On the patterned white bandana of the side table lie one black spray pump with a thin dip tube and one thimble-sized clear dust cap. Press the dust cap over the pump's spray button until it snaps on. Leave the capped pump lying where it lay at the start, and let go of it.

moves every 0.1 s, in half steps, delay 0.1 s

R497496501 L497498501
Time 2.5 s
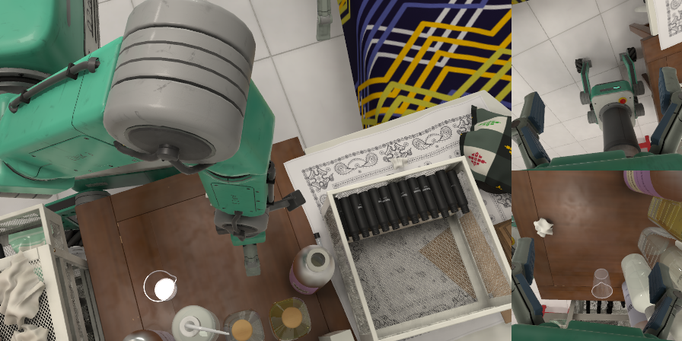C573 R494728293500600500514500401116e484589294 L524707393500600500514500401116e486624463

B501501497
B502505489
B504511477
R499496504 B506516466
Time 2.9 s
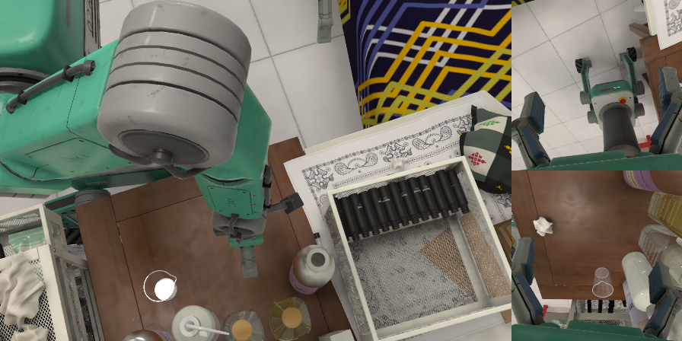C573 R491728291500600500510500401116e482589294 L525707390500600500510500401116e490624463

B508521456
B510525447
B512528439
B514531432
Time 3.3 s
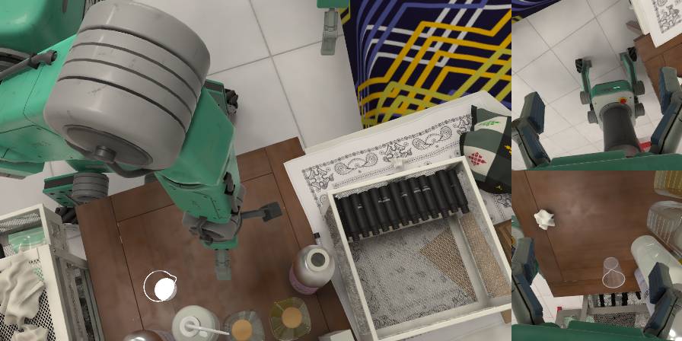C573 R481728291500600500495500400116e472589294 L530707383500600500495500400116e506624460

B515533427
B516534424
B516534423
B516535423
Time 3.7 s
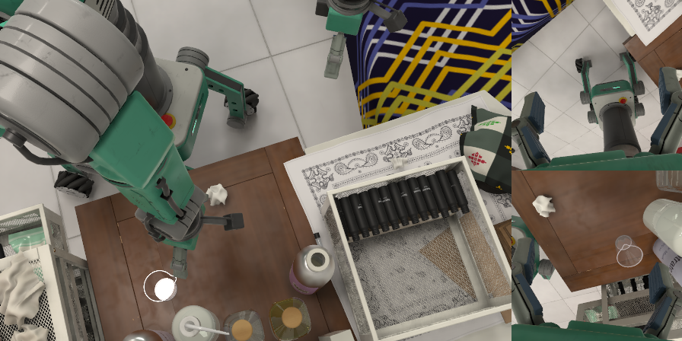C573 R467728291500600500475500403116e461589296 L534707372500600500475500403116e523624453

B515534425
L499496502 B514532429
B513529434
B512527441
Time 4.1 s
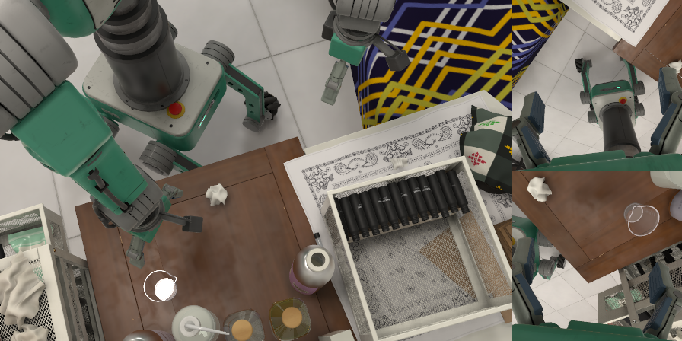C573 R453728295500600500454500411116e447589301 L535707359500600500454500411116e543624440

B510523450
B507518460
B505514470
B504509481
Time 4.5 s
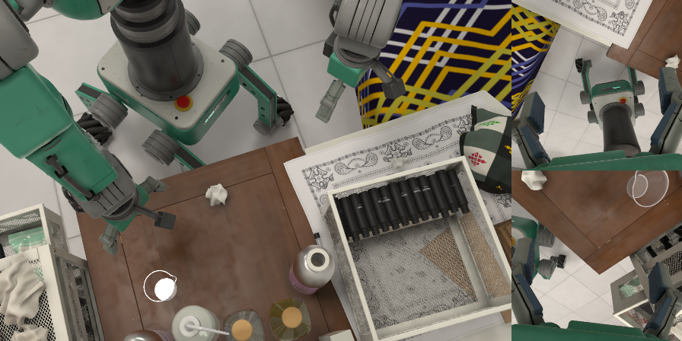C573 R444728299500600500442500419116e438589306 L535707351500600500442500419116e555624429

hold
hold
hold
hold
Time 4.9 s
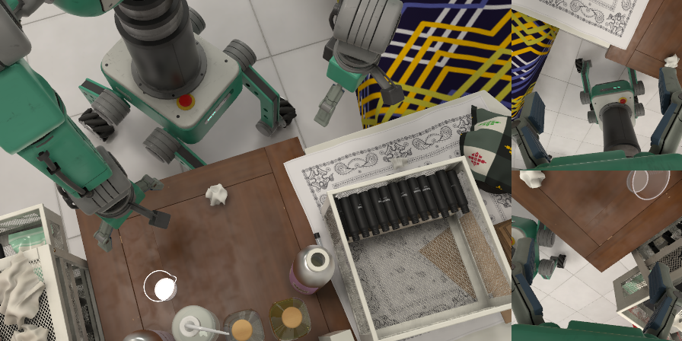C573 R443728300500600500440500420116e437589307 L535707349500600500440500420116e557624426

hold
hold
hold
L512514496493512496488
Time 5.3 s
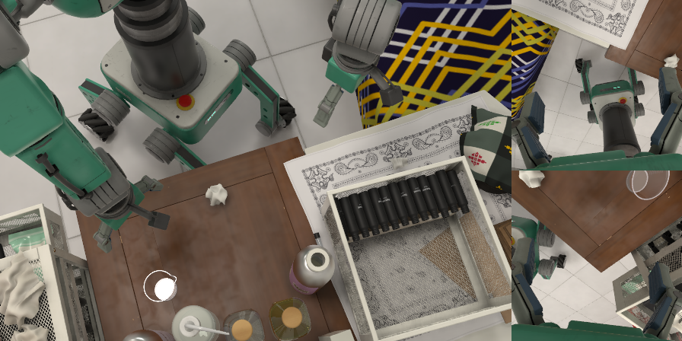C573 R442728300500600500440500420116e437589307 L534707349500600500440500420116e557624426

L525534487486524491463
L539556479479538487500
L548570469472548482460
L551578466471552480460
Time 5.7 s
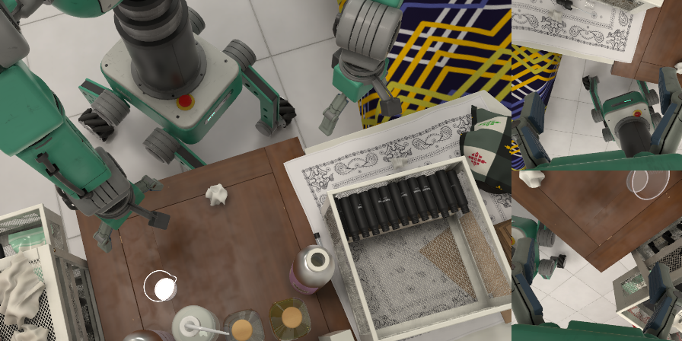C573 R443728300500600500440500420116e437589307 L541717345506599488424497435116e559628427

L552582464471552480460
L545592464474544483460
L537598464479534487460
L525602464486522491461
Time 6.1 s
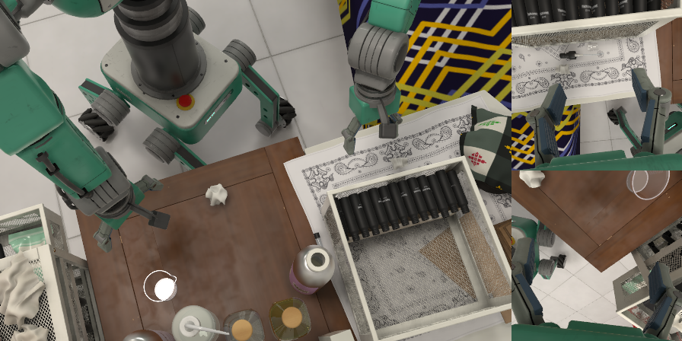C573 R443728300500600500440500420116e437589307 L552739336511593465405499469065e563645426

L517602468491510495500
L509592473
L505572478
L503548484498500499500
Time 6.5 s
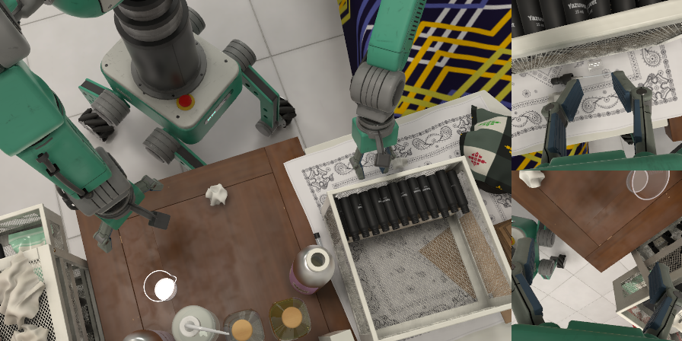C573 R443728300500600500440500420116e437589307 L555760330511592461404500473037e559661420

L503528491
L501512496
L500502500
hold
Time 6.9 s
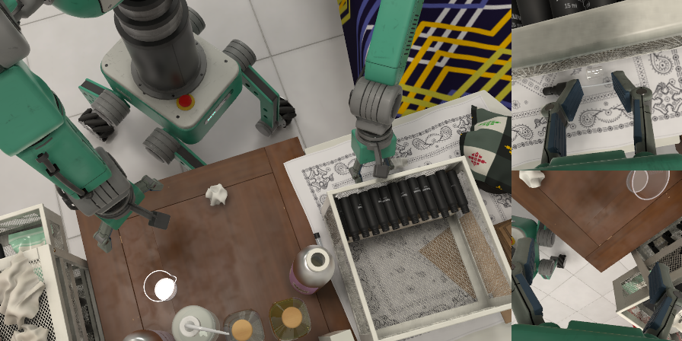C573 R443728300500600500440500420116e437589307 L556764328511591461404500473037e558665418

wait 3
L497494503
hold
L499494504
hold
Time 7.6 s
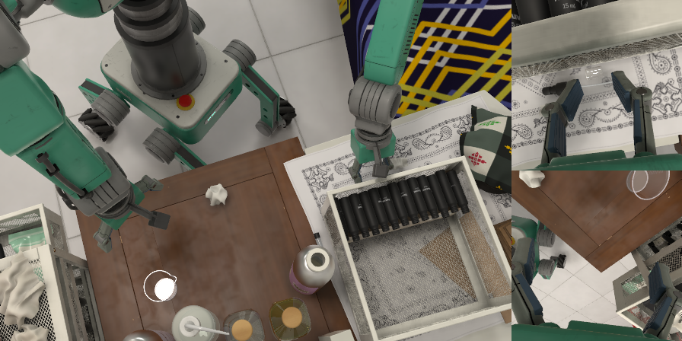C573 R443728300500600500440500420116e437589307 L555764328511591461404500473037e558665418

hold
hold
L500504500500500500503
L501510496
L502516494
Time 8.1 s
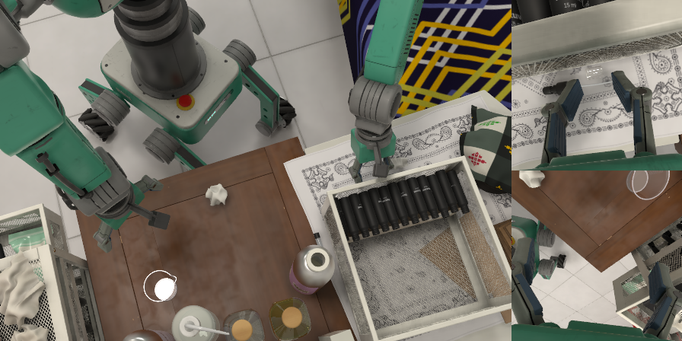C573 R443728300500600500440500420116e437589307 L556765328511591461404500473037e557666418

L502516494
L501518496498502499494
L501518496
L501516498
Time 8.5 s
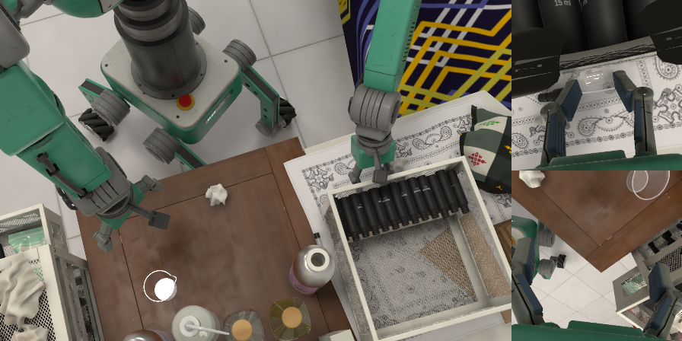C573 R443728300500600500440500420116e437589307 L556769326510591461404500474040e556669417

L500510500501500498505
L499506502
L499502502
L499500502
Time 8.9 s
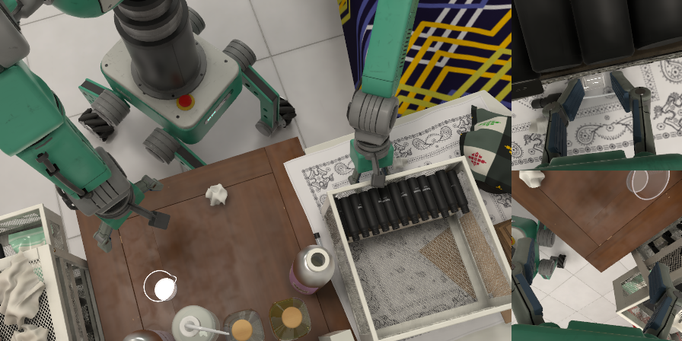C573 R443728300500600500440500420116e437589307 L556772326511591461403500474034e554672415

hold
hold
L499496502500500500486
hold
hold
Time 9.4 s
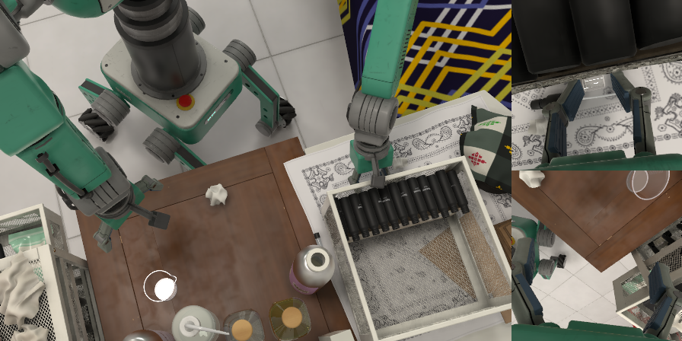C573 R443728300500600500440500420116e437589307 L556772326511591461403501474035e554672415

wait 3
L499496502500500500496
hold
hold
R511502506500504500494 L497480508
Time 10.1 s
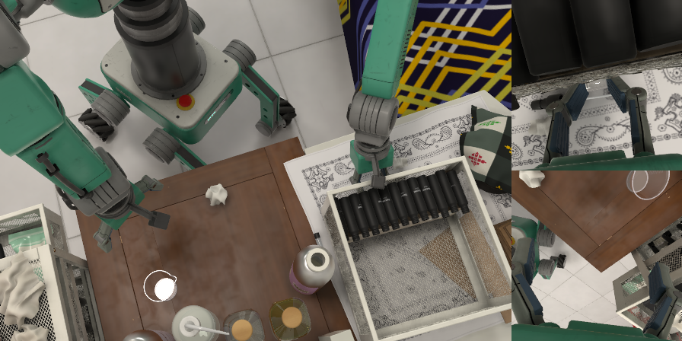C573 R443728300500600500440500420116e437589307 L556772325511591461403501474024e554672415

R525508508500510500483 L494464511499496502500
R540516513500516500500 L485460512502478507500
R552520515500522500472 L471468511505460510500
R556522516500524500500 L463480511508448513500
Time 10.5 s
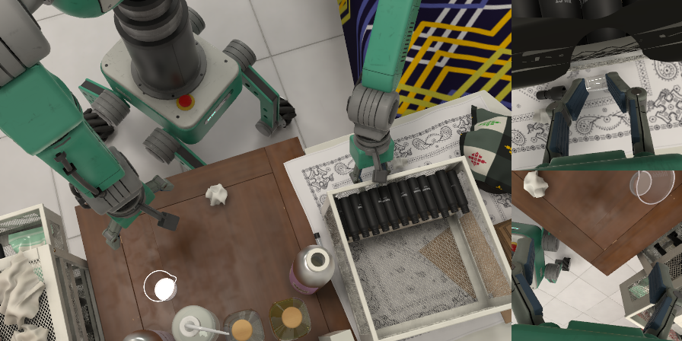C573 R448730301500600500435500424116e442591308 L555767327512592462406498467024e556667416

R556522516498522499469 L460492508510444516500
R556522516498522499500 L460498508510444516500
R556522516501524498488 L460496508510442516500
R553522518501524498500 L462496506508442515500
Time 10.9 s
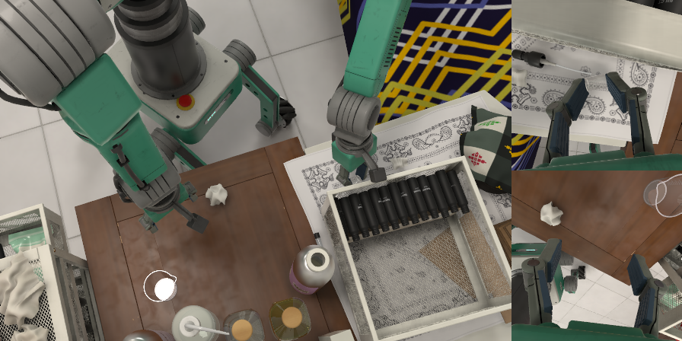C573 R460736304499600500422499437077e453597312 L546765329515595474427493432024e552665412

R554522516501522498489 L460496506508442515500
R556522516500522500500 L460496508510442516500
R554522516500522500489 L460496508510444516500
R556522516498522499500 L460496506508444515500
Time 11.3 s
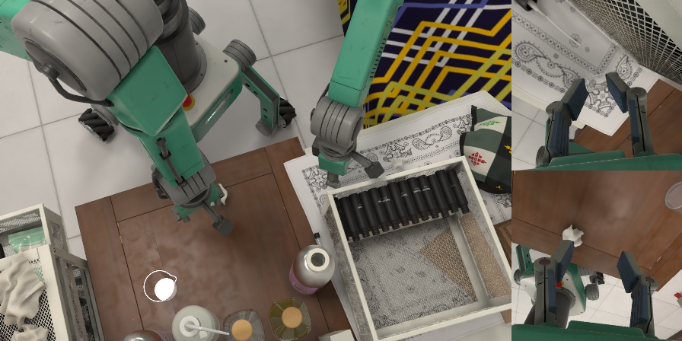C573 R472742307499600500412500452054e462603317 L538764330512598486465491407024e548666408

R554520516499522497493 L460496506508442515500
R546518515501520498500 L460498506510442516500
R538514513500516500496 L460504506508446513500
R527510509500512500500 L475522505506464508500
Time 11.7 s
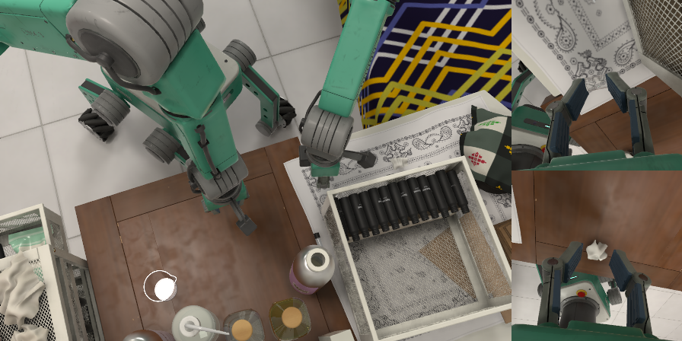C573 R484747311500600500406500467035e470610323 L529764330504600497509496400024e544669405

R519504506499508497500 L488536504503484505500
R509502503 L495530503
R501498503500502500500 L499516502
L501504503498500499500
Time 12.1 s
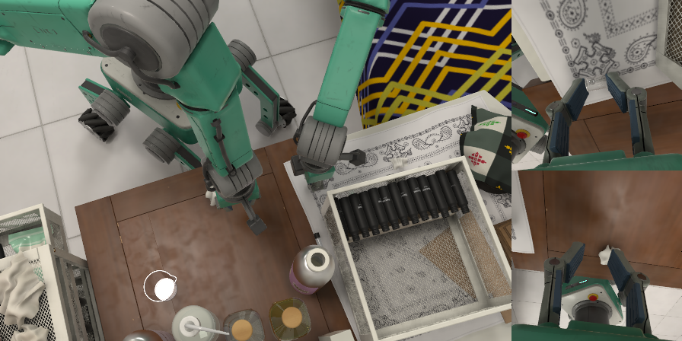C573 R488749312500600500404500473031e473612326 L525771331500600500526500403024e541674403

R499496502 L499500502498500499514
L499496502500500500511
hold
hold
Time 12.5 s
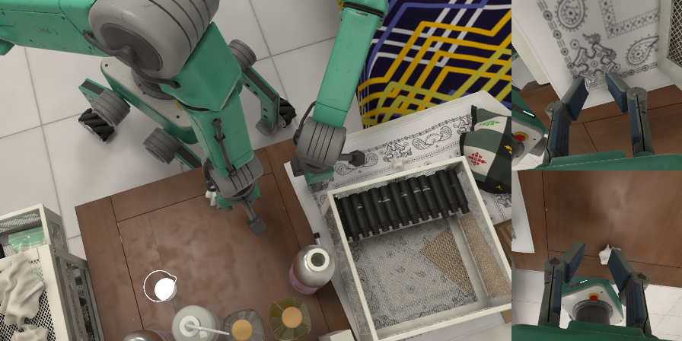C573 R488749312500600500403500474031e473612326 L525772331500600500526500403030e541675403

hold
hold
hold
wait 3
R499494502
